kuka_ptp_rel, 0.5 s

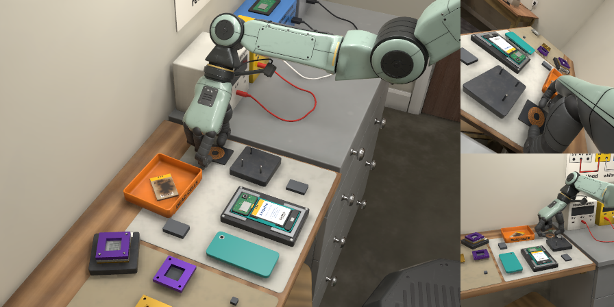R joints 11 36 54 37 -88 -86, 696 9 0, 0 -1 -100, 26 97 -1, 25, tips 22 26 130, 23 87 130, 8 53 76, -13 51 67. Torso joints 655. Base. Camera 495 897 835, 13 -73 -68, -98 -18 0

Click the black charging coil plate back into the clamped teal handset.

PTP_REL {A1 0.04, A2 -0.08, A3 2.86, A4 -0.02, A5 -2.27, A6 1.63}
GRIP(10.3)
SET_thumb({thumb_x 0.0, thumb_y -1.2, thumb_z -0.4})
SET_index({index_x -0.5, index_y 1.6, index_z 0.7})
SET_ring({ring_x 0.0, ring_y 1.2, ring_z -0.2})
